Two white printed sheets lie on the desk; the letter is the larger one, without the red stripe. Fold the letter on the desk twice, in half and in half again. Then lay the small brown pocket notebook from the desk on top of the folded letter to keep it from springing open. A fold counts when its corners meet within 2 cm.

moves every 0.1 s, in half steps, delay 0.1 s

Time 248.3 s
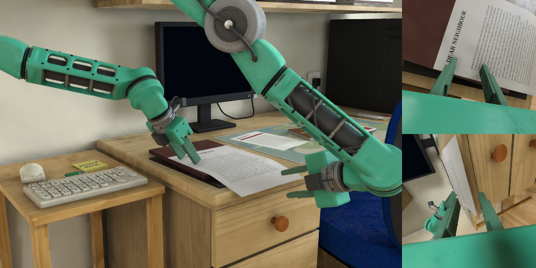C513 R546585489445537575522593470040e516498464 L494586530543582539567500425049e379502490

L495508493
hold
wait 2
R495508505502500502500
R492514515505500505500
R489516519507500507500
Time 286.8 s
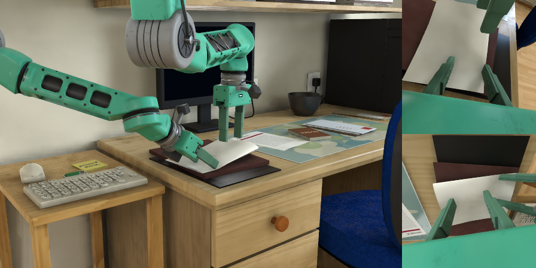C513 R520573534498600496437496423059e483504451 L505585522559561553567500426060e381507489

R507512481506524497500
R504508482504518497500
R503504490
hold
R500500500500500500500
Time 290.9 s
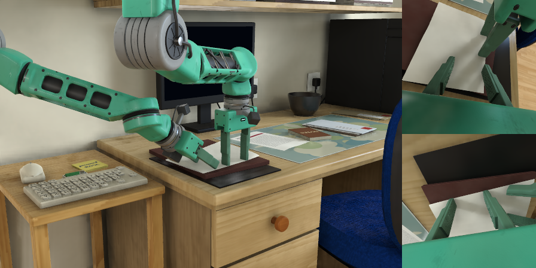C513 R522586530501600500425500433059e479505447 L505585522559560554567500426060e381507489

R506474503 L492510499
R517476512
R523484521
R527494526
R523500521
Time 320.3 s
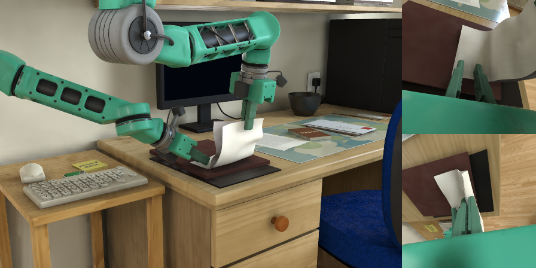C513 R527565521491599513559516421001e467502447 L505586527567555550561499420022e378507489

R515514480520500515500
R515518478524500517500
R515518480524500517500
R513520479524500517500e498522550
R511520481526500519500 Le502500500
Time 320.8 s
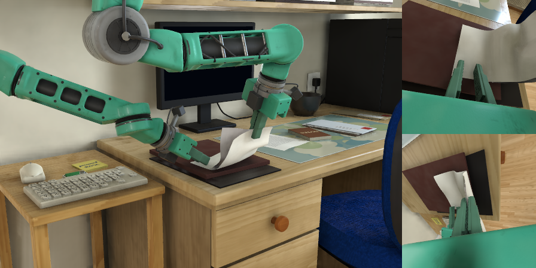C513 R531568516478593530556537426001e462503457 L505586527567555550561499420022e378508489

R508518487524500517500
R507512491520500515500
R507512491518500516500
R508512489520500519500
R508516489524500519500
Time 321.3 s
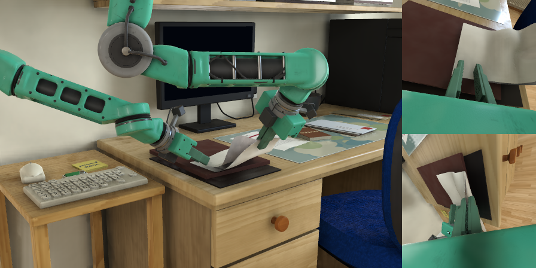C513 R533572513465580548548559436001e465510467 L505586527567555550560499420022e378507489

R505518491526500519500
R505514493524500517500
R507512493522500515500
R505512493520500515500
R503510494517500512500
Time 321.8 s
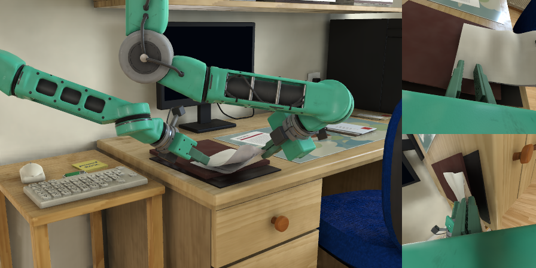C513 R535576510453562563537579450001e475513472 L505586527567555550560499420022e378507489

R503506496511500509500
hold
hold
R500500498
hold
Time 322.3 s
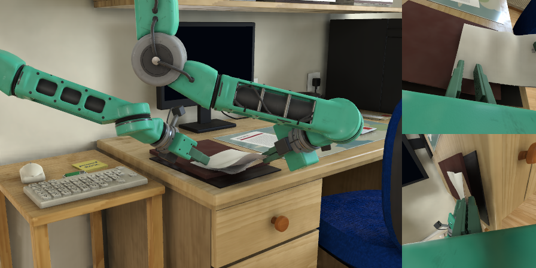C513 R536578510449553568531585458001e480514472 L505586527567555550560499420022e378507489

hold
hold
L494504501498500502505
L496494499500498502507
L500482502500498502500
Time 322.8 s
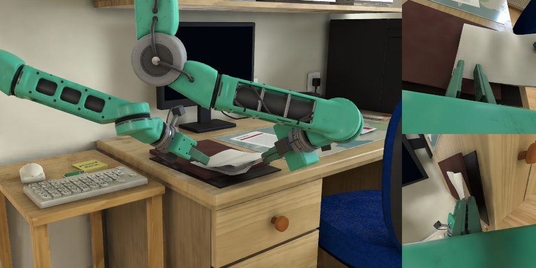C513 R536578510449553568531585457001e480514472 L504586527567556550560499420022e377507489

L508470501500500502514
L514474504500502500500
L520478505500504500516
L525486507500506500500
L535486511500508500510
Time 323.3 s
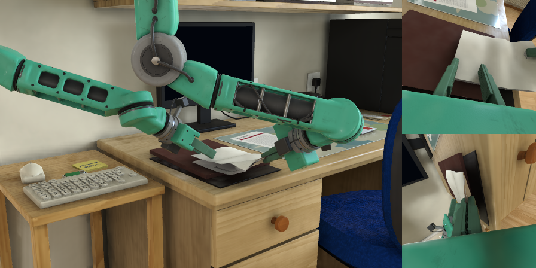C513 R536578510449553568531585457001e480514472 L507580528567556549559500419044e378506489

L539490513500508500500
L543490514500508500511
L542494516500506500500
L544494516500508500511
L544496518500508500500
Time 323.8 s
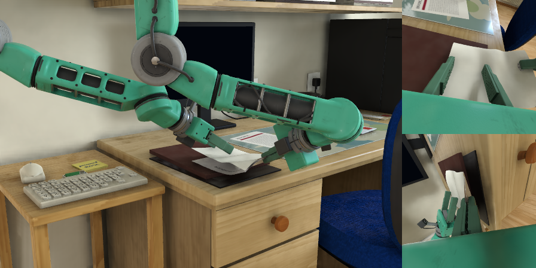C513 R536578510449553568531585457001e480514472 L518578531570556545554500416061e386505491

L542496520500508500510
L538502521500506500500
L537506523500506500508
L529514522500506500500
L524518517498506500500
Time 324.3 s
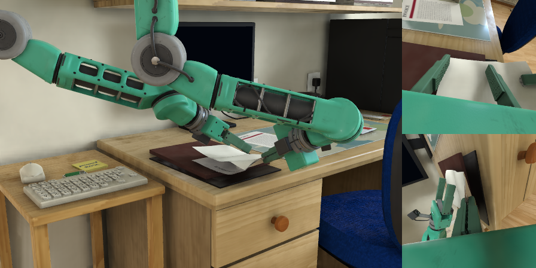C513 R536578510449553568531585457001e480514472 L528578537573556540548500413080e396503494

L509528509
L504528503
L498530498
L498526498
L498516500
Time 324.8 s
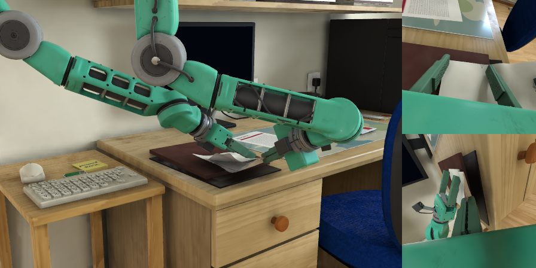C513 R536578510449553568531585457001e480514472 L530584539574556538547499411080e402503496

hold
L494512499500500502500
hold
hold
hold
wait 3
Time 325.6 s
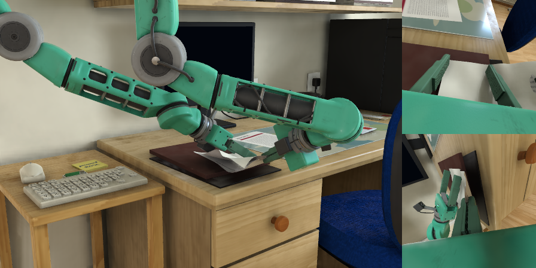C513 R536578510449553568531585457001e480514472 L531584539574555538546499411080e402504496

L494508499
L494502499
L496498499
L498494498
R498500502
R497500504 L502496498
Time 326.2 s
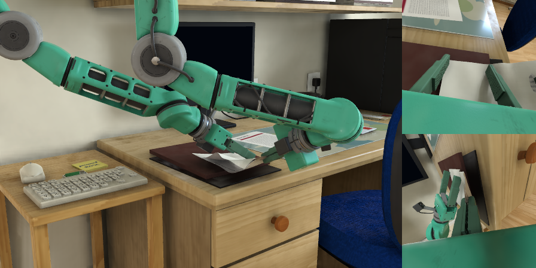C513 R536578510449553568531585457001e480514472 L530584539574556538546499411080e402503496

R495502505
R495500505
L500504500
L500510498
L500514500
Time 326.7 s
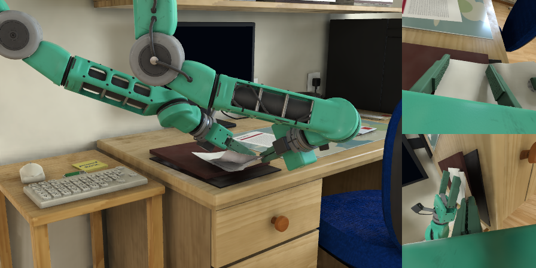C513 R535578511449553568531585457001e479514472 L530584538574556538546499411080e402503495

L498512500
L496512499
hold
hold
hold
